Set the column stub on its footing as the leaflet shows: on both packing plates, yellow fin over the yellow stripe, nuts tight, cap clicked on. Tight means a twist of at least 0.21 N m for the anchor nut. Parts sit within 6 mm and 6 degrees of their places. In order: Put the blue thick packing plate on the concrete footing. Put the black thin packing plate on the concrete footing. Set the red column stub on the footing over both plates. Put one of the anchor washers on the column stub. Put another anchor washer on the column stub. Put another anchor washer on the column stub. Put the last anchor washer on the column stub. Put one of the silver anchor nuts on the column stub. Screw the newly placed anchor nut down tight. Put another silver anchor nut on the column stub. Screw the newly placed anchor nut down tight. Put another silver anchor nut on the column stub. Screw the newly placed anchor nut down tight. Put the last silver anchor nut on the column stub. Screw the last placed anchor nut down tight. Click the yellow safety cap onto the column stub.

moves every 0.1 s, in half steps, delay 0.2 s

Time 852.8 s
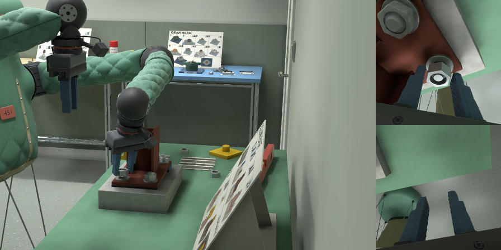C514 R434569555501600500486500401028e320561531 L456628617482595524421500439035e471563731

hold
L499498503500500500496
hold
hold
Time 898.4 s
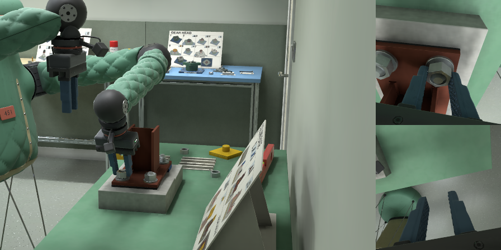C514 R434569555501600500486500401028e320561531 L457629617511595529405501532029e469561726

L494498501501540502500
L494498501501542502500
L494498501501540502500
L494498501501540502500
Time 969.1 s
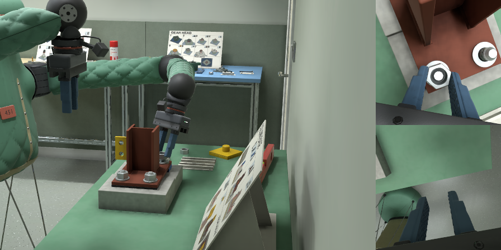C514 R434569555501600500486500401028e319561531 L482627655473593474429499570029e482579796

L494498501498540501500
L494498501500540500500e503510462
L494498501500540500500
L495498503498540501500
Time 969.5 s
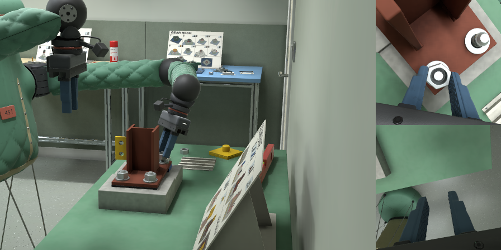C514 R434569555501600500486500401028e319561531 L482627655467593484456499590029e483581790

L495498503499538503500
L495498503501524502500
hold
hold
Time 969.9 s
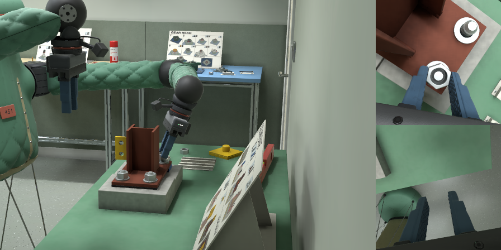C514 R434570555501600500486500401028e319561531 L482627655464593493480499598029e483582786

hold
L499496503500500500500
hold
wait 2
L498498501500500500515
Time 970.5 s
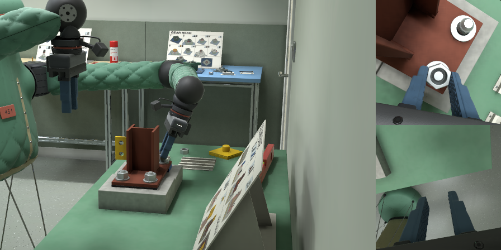C514 R434569555501600500486500401028e319561531 L482627655463593495484499599029e483582784

L498498501500500500513
hold
hold
L497496504500498500500
L497496504500486500500
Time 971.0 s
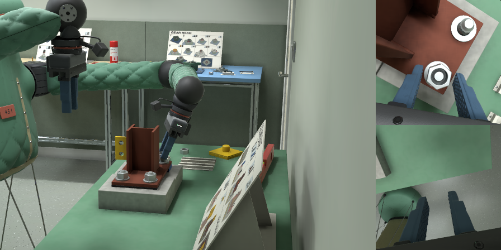C514 R434569555501600500486500401028e319561531 L482628655463593495484499599042e483583784

L497498504500470500500
L497498504498462501500
L496496502497460499500
L498496501499460498500
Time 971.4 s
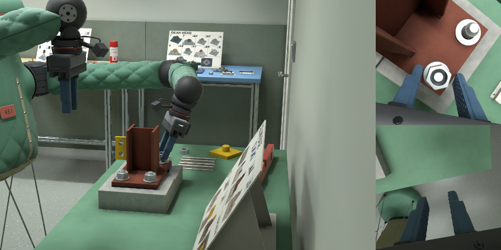C514 R434569555501600500486500401028e319561531 L481628655464593490470499595042e483583786

L501496502500460500500
L498498501500460500500e498494514
L499498503500460500500
L499496503500460500500
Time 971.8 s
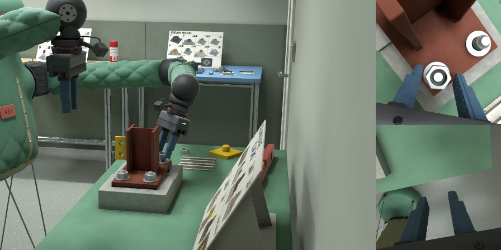C514 R434569555501600500486500401028e319561531 L482628655469593479443499582042e483582792

L499496503498460501500
L497496504497460499500
L500496504499460498500
L499496503500460500500
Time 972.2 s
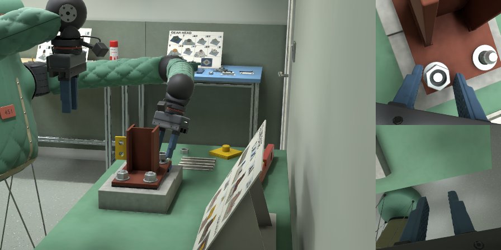C514 R434569555501600500486500401028e319561531 L482628655476593471421499561042e482579797

L498498501500460500500e498484501
L499498503500462500500
L499496503500462500500
L499498503500460500500
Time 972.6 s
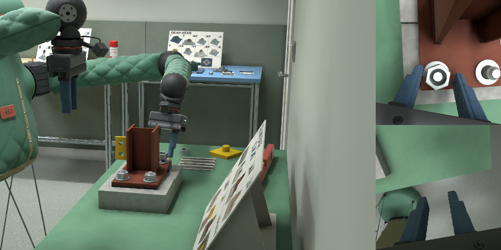C514 R434569555501600500486500401028e319561531 L482628655487593465406500535042e481576801

L499498503499460498500
L499496503499460498500
L499496503500460500500
L498496501500462500500
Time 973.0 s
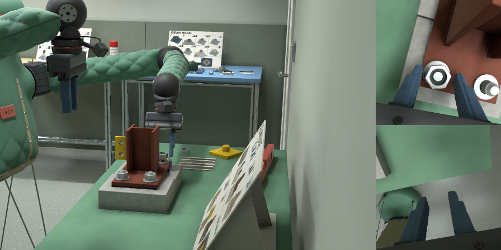C514 R434569555501600500486500401028e319561531 L482628655498593463400500506042e480571803

L499498503500462500500e500482487
L500496504500460500500
L499496503499460498500
L497498504499460498500
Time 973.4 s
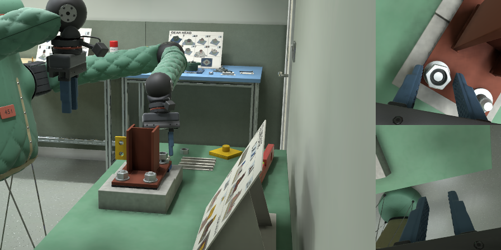C514 R434569555501600500486500401028e319561531 L483628656508593464403499477042e480567802

L499496503500460500500
L499496503500460500500
L499496503500462500500
L497496504500474500500e501490479
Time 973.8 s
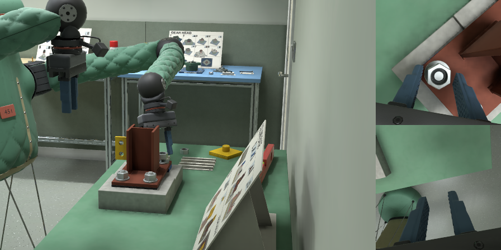C514 R434569555501600500486500401028e319561531 L483627656519593468414500449042e479563800

hold
hold
hold
L499498503500500500496
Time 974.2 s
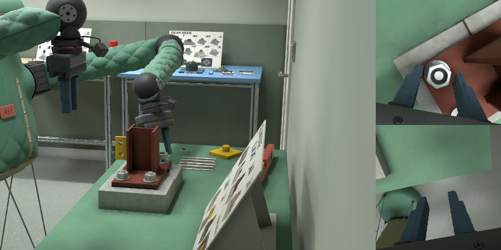C514 R434569555501600500486500401028e319561531 L482627656524593471423500436042e479560797

L500498500
hold
L498498501500500500495
hold
hold
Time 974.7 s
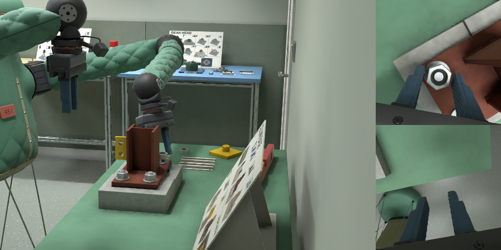C514 R434569555501600500486500401028e319561531 L483627656524593471423500436038e479560797

L499496503500500500496
hold
L499496503499500498496
hold
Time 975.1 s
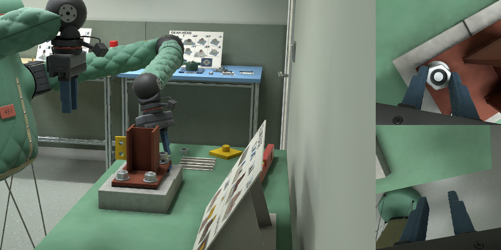C514 R434569555501600500486500401028e319561531 L483628656524593471423500436030e479560797

hold
L499496503500500500500
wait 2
L499496503500516500500
L498496501500534500500
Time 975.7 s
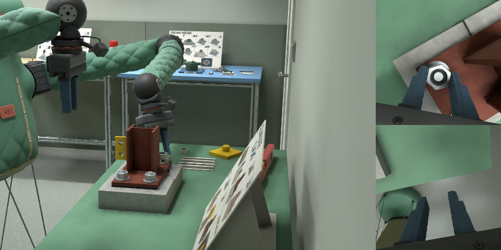C514 R434569555501600500486500401028e319561531 L483628656524593471423500436029e479560797

L499498503500540500500
L499498503500540500500
L499498503500540500500
L498498501500540500500e504520503
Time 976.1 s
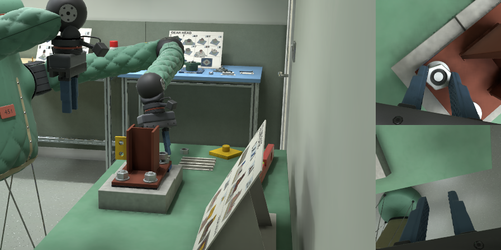C514 R434569555501600500486500401028e319561531 L483628656516593467410500456029e479564800

L498498501500540500500
L498498501500540500500
L498498501500540500500
L498498501500540500500
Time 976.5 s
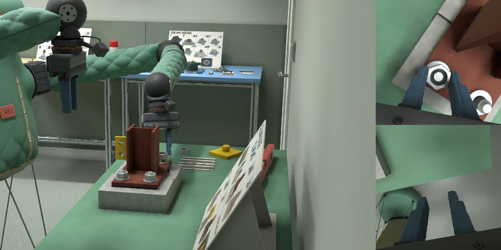C514 R434569555501600500486500401028e319561531 L482628655507593464402500481029e480566802

L498498501500540500500
L498498501500540500500
L498498501498540501500
L498498501497540499500
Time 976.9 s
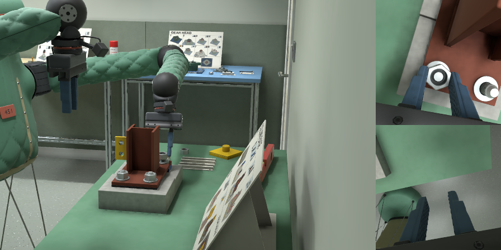C514 R434569555501600500486500401028e319561531 L482628655496593464401499511029e480571802

L498498501499538498500
L500498500500540500500e505520479
L498498501500540500500
L498498501499540498500
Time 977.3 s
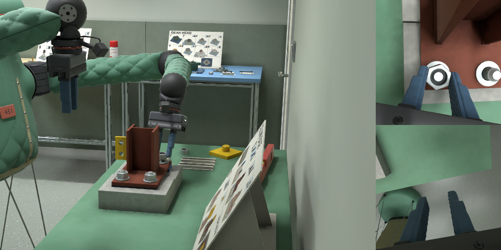C514 R434569555501600500486500401028e319561531 L482628655484593467410499543029e481576800

L499498503498540501500
L499498503498538501500
L499498503499540498500
L498498501499540498500
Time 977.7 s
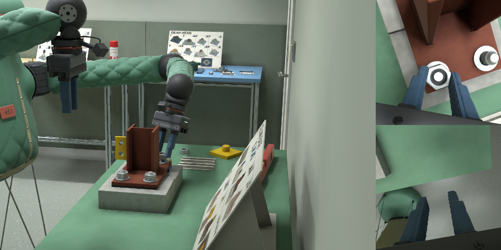C514 R434569555501600500486500401028e319561531 L482628655475593472424499565029e482579797

L498500501500540500500
L498500501498540501500e503508462
L499500503498540501500
L501500502500540500500
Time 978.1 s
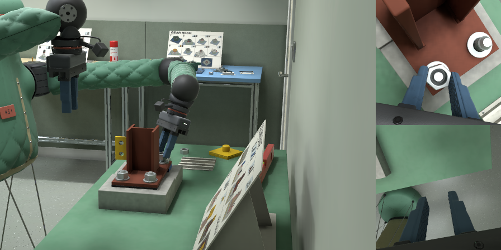C514 R434569555501600500486500401028e319561531 L482628655468593481446499584029e483581792

L499500503500538500500
L498500501499536498500
L498500501499524498500
hold
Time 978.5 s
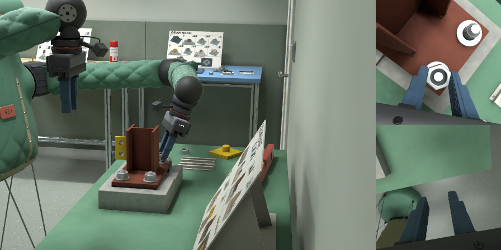C514 R434569555501600500486500401028e319561531 L481628655463593492476499597029e483582785

hold
L499496503500500500500
hold
hold
hold
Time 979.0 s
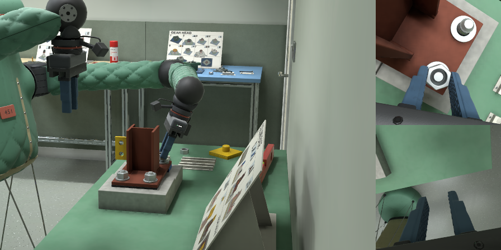C514 R434569555501600500486500401028e319561531 L481628655463593495484499599029e483582784

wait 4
L499496503500500500514
hold
hold
L497498504
hold
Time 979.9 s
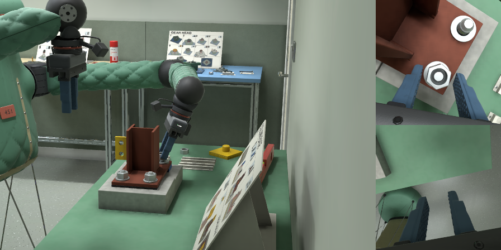C514 R434569555501600500486500401028e319561531 L481628655463593495484499599043e483582784

L498498501499490498500
L498498501499472498500
L499498503500462500500
L501498502498460501500
L498498501498462501500
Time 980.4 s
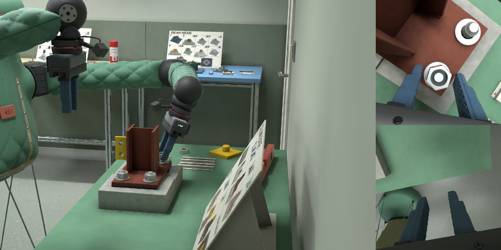C514 R434569555501600500486500401028e319561531 L481628655464593490471499596043e483582786

L499496503500460500500
L499496503500460500500
L499496503499460498500e498492514
L499498503499460498500
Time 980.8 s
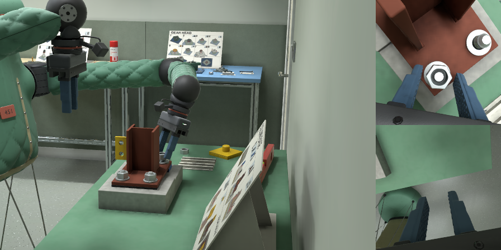C514 R434569555501600500486500401028e319561531 L482628655469593480444499583043e483581792

L499496503500460500500
L497496504498462501500
L499496503499462498500
L499496503500460500500e497484508
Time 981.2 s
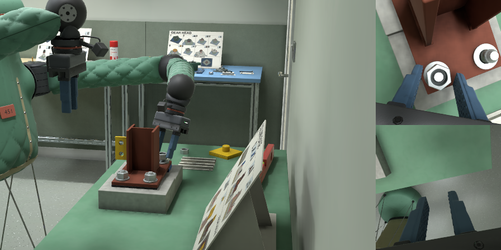C514 R434569555501600500486500401028e319561531 L482628655476593472422499563043e482579797

L499496503500460500500
L499496503500460500500
L498498501499460498500
L499498503499460498500
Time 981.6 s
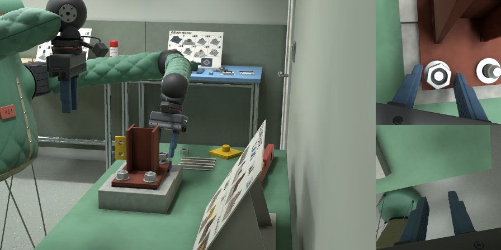C514 R434569555501600500486500401028e319561531 L482628655486593466407499537043e481574801

L499498503500460500500
L499496503500460500500
L499496503500462500500
L499498503499460498500
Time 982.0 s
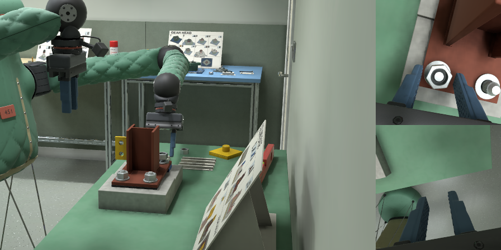C514 R434569555501600500486500401028e319561531 L482628655497593463400500508043e480571802

L499498503499460498500e499480489
L499496503500462500500
L497496504500462500500
L497496504500460500500
